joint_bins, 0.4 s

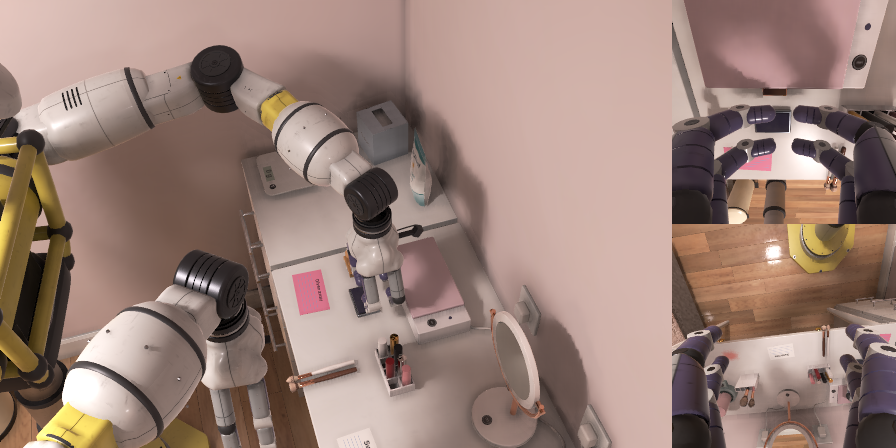R joints 141 43 -121 115 -55 83 146, 550 -290 1087, 0 0 -100, -7 100 0, 202, tips 29 -117 235, 29 116 235, -29 116 235, -29 -116 235. L joints 97 15 -103 70 101 -82 154, 822 90 832, 0 0 -100, 17 -99 0, 25, tips 29 25 211, 29 -25 210, -29 -25 210, -29 25 211. Torso joints 552. Camera 736 -968 2301, 0 66 -75, 99 -9 -7

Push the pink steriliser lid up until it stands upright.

128 128 128 128 128 128 128 255 128 128 128 128 128 128 128 128 128 128 128 128 123 128 127 128 124 132 128 32 128 128 128 128 128 128 128 128 128 128 128 128 128
